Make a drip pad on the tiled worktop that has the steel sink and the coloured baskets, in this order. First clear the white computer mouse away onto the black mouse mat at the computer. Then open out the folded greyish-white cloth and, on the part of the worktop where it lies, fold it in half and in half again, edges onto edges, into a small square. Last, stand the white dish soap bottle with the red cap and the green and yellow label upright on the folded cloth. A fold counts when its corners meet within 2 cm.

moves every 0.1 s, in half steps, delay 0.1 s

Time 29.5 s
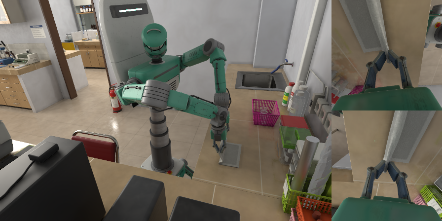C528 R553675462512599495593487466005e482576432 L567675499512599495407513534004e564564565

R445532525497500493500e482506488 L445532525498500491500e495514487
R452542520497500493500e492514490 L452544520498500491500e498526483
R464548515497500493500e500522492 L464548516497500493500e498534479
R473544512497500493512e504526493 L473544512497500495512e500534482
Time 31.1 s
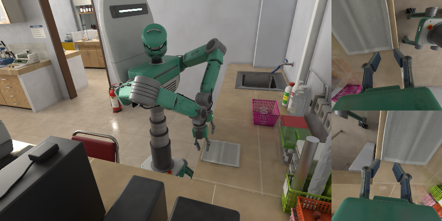C528 R538675468513599495593486466034e475572430 L552675505514599495407515534034e570567569

hold
hold
R500498502
R502498502
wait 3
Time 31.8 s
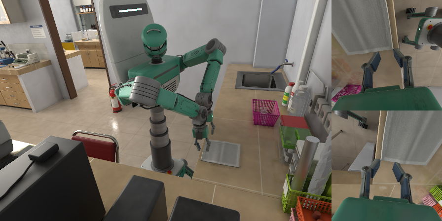C528 R538676468513599495593486466034e475572430 L552675505514599495407515534034e570567569

R500514502500500502500 L500512502501500504500
R500532502501500506500 L500530502503500507500
R502552502504500511500 L500552502502500509500
R502560500504498511500 L500562500502498511500
R500552500502498509500e525544497 L498554502502498509500
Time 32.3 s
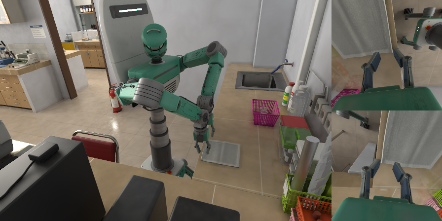C528 R538684468508600497594491466034e481578431 L552683505509600497406509534034e573575566

R500534502501500504491e515534497 L500536502501500504491e512542492
R499516504 L498516502
R499508504500500498483 L499506504500500500482
R502502502 L502500502
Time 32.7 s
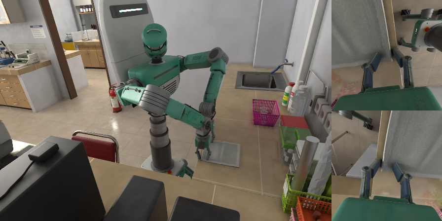C528 R539690468505600498594494466032e483582431 L552690505506600498406506534022e574580565

R502502498498500498490 L504500501498500498492
R505502497497500497491 L506500499497500495500
R507500497497500495492 L506500499497500495497
R506500499499500496497 L508500500499500494500
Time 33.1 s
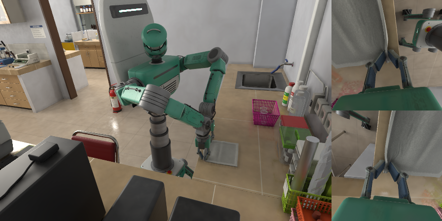C528 R540691467508600496594491466007e484582431 L553690504508600496406509534006e573580565

R507500497499500496500 L508500500499500494500
R507502497499500496500 L508500500499500496500
R506502499499500496500 L506500501498500498500
L503500503498500498500
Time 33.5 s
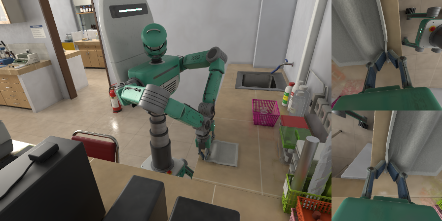C528 R541691467511599496593488467006e483582431 L554691504511599496406512533006e572579564

R502498500 L503498503
R504486499499500504500 L506486501502500502500
R509472496501500506500 L511472498503500507500
R520454494504500511500 L521454497504500511500
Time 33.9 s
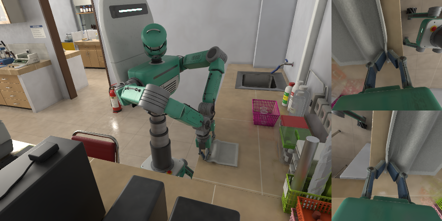C528 R542688466510599496594489467006e484580432 L555688503510599496406510533006e573578565

R528444492505500513500e501490504 L530442492503500513500
R541444489505500513500e511498507 L541444489503500513500
R548452486505500513500e520506511 L548456486505500513500
R546466488504500511500e524510511 L546468486504500511500
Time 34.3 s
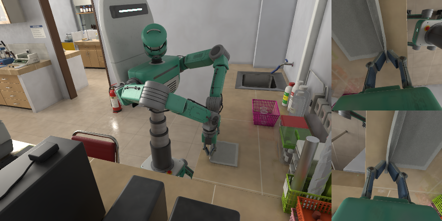C528 R550678463500600500594499466006e485578433 L564678501501600499406501534006e579578572

R535478491502500509500 L533478491502500509500
R517488496 L517486496
hold
hold
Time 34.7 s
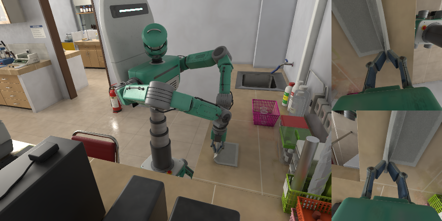C528 R555676462496600501594504466006e488579435 L568675499496600500406497534006e581580573

hold
hold
R510496500500500502500 L510496502502500502500
R525494499501500506500 L522496501503500507500
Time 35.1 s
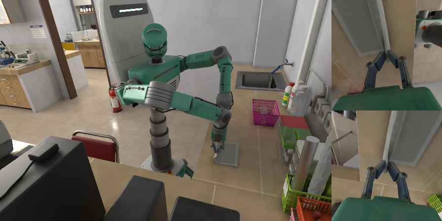C528 R555676462497600501594503466006e489579435 L568675499497600500406497534006e581581573

R544498495503500513500 L542500497503500513500
R559506493503500515500 L555510494504500517500
R562522489504500517500 L559524491504500517500e513576495
R558534488504500517500 L554536489504500517500
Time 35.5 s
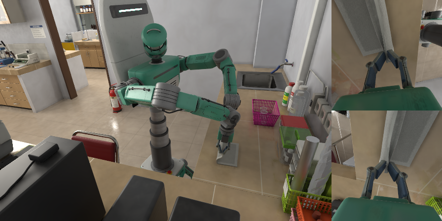C528 R565677460488599503593512466006e499586442 L577677497487599504407487533006e585590574

R543544491505500515500 L541544493505500515500
R532544495503500513509 L528542494503500513510
R519532496502500509500 L517530496502500509500
R515514497503500505524 L513512497501500504524
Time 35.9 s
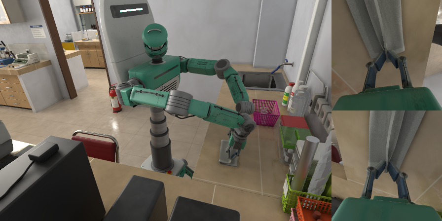C528 R574687458476597507591525467012e509599450 L586687495476597507409475533011e583604570

R513492495 L513490499502500500500
R513476497500502498500 L512474501500498498503
R513462499498508498500 L518456512497494495500
R512456503498516498500e503494505 L523444526493488492507
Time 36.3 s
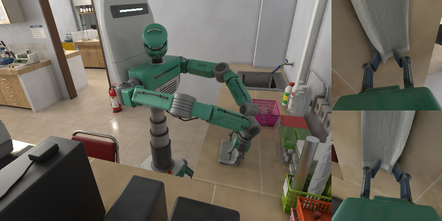C528 R577684456476597508590525465030e511599452 L589683495476597507408475531032e583602570

R508460508497526497500e495494497 L525440546490478492500
R499472512495534497503e492488492 L523444561484472488506
R495478515495538497500 L523444571482470488500e547428601
R496480518495540495504 L521446572482468488506e535432600
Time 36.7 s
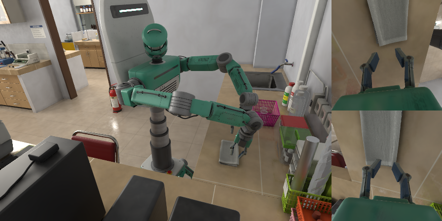C528 R578678458480597510583522449030e509595449 L594673504483598495403484519045e593585588

R497480516495542495500 L521446572482468488500e523434597
R495480513495540495500 L521446572482468488506
R493480513495540497500 L521446572482468488500
R495480513495540497503 L521448572482468488505
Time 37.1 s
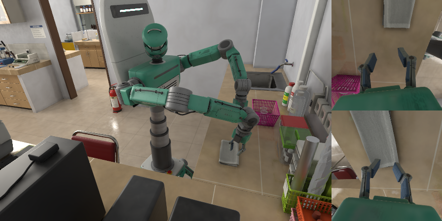C528 R578675460486598511565518426034e505589447 L599662519495598480400494497057e596570609

R495482515495540495500 L524450575482470488500e491446588
R495482515495540495500 L530452578482470488500e488454592
R495482513495540495500 L539458582480470489500
R495480513495540495500 L544462586478470489500
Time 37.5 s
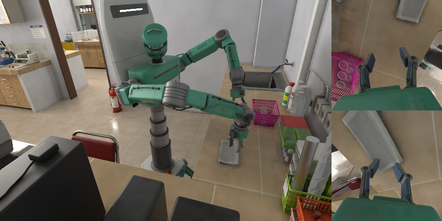C528 R577672463493599511542513410037e503583446 L604652534510594467403501475062e592558629

R495480513495540497500 L548464588478470489500e478476598
R495480513495538497503 L548464588478470489500e478488600
R495482513497538495500 L550464589478470489500e479502604
R493484511497534495500 L550466589478470487500e479514606
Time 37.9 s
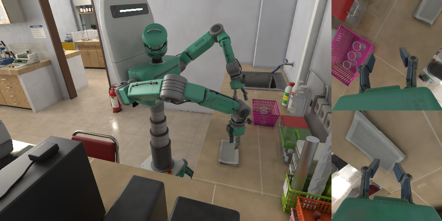C528 R577668466499600508512508401038e501576448 L616645555527585454412502452062e587555651

R494486507497526497500 L547466584480472487500e479528604
R497490505496518499500 L544468577482474490500
L534474559485480493500
R498496500 L522482540491486494500
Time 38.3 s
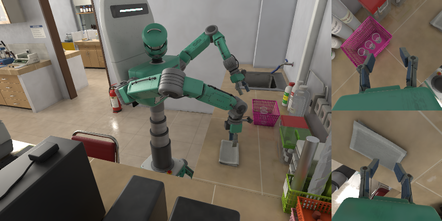C528 R576666468502600506498506400040e501572449 L625639571541576449422500437062e582562672

L508490518
hold
L497496497
L497496497500500500500
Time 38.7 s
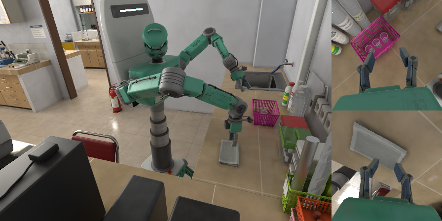C528 R576666467502600506498506400040e501573449 L627638573544574449424500435062e581563675

hold
hold
R496496499 L496496499
L497496497
hold
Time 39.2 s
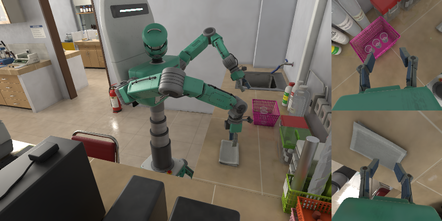C528 R576666467502600506498506400040e501572449 L627638573544574449424500435062e581563675

R496498499
L496496499
hold
R495506495500506500500 L505496505498496498500
R493522486500512500500 L523496517498492498500
R489544475498520502494 L548494531497486495500
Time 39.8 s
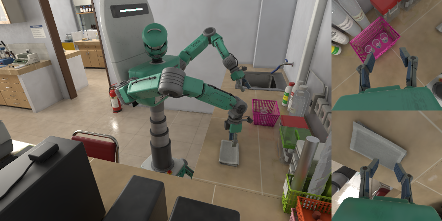C528 R576667467502600506495506400040e501573448 L628638573545574449425500434062e581564676

R485564464497528503500e510538492 L572492545495480493500
R484574462497532503492e512548490 L584494556496474491500
R487574466498526502500 L587494558496472491500
R490560479498518500500 L588492556496474491500
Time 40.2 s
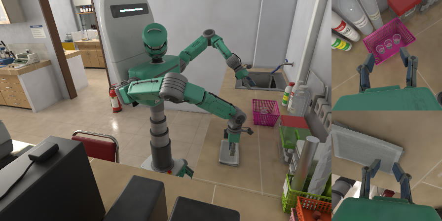C528 R573681460500600504476504403032e503581447 L643637583556570455436502423062e581569680

R493544492498508500500 L587490558496474491500
R497528497 L587490558496474491500
R496518499 L587492558494472490500
R496510499500500500492 L586492556494472490500
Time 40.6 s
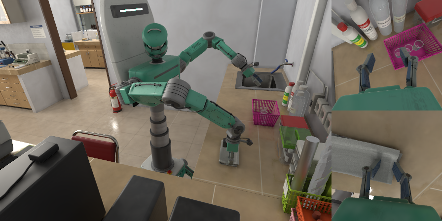C528 R573690458501600503471503404032e504584447 L664636597568564465453502412062e582573682

L586492556496474491500
R498508502502500500490 L588490554496474489500
R497508503502500500490 L588490554496474489500
R497506505502498498490 L577492548496476491500
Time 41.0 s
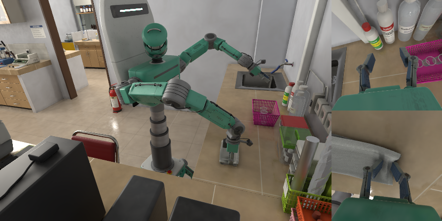C528 R573690458501600503470503405022e505585447 L681636607577559475468501405062e585575679

R498506508502498498490 L559492538497482493500
R498506510504500499492 L536494522499488496500
R499506512 L514494509
R498506510504500501495
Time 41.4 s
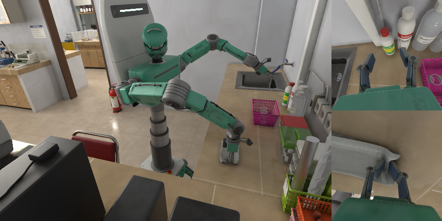C528 R574690459502600505471505405010e504585447 L692635615581556483480500402062e587576676

R498506510502500500495
hold
hold
R497502505
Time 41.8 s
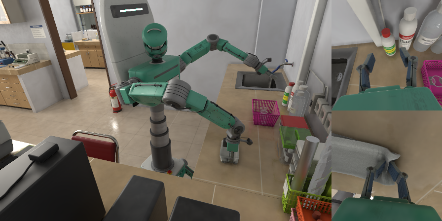C528 R574690460502600505470505405009e505585448 L692635615581556483480501402062e587576676

R496490507498498502500
R499476514491498502500
R503460521487500505500e518476531
R506454530485500505500
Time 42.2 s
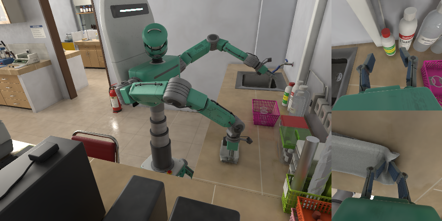C528 R574687462500600501471501404008e506581451 L692635614581556484480501402062e587576676

R508458537483500504500
R508466537485500505500
R508474530489500504500
R502484517493500503500
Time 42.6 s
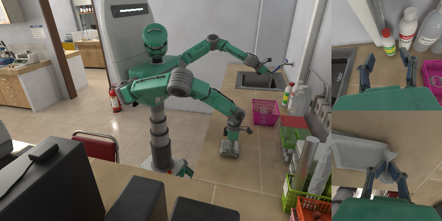C528 R576680470497599490471490405008e511575460 L692635615581556483480500402062e587576676

R499492506
hold
hold
hold
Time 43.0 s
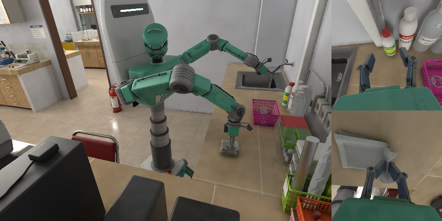C528 R577678471496599488471488405008e511574461 L692635615581556483480501402062e587576676

R500496508498500502500 L503498497
R504494517493500503500 L513500495498500498500
R509494533489500504500 L528504492
R513494544487500503500 L539510492499500496500
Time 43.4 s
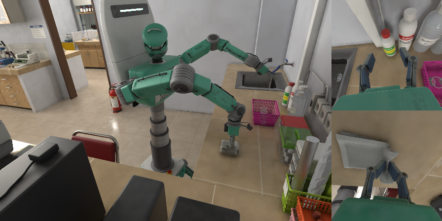C528 R578678474494599485471484406008e514574466 L695636614582555483480500402062e589576673

R515498552485500505500 L545510490
R515506552482500506500 L547512490499500496500
R512518548480500506500e538536568 L548510486499500496500
R510528539480500506500 L548512488499500494500
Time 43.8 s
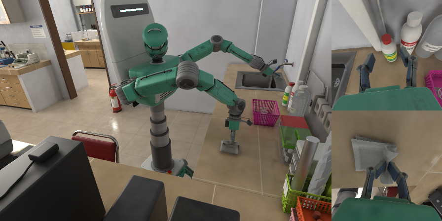C528 R582680485490596473472471408008e521577480 L706639611583553483480500402062e594578664

R507528526485500503500 L546508488
R502522517491500502512 L541508489499500496500
R498510508500500498500 L529504490499500496500
R498502508507500497530 L518500494
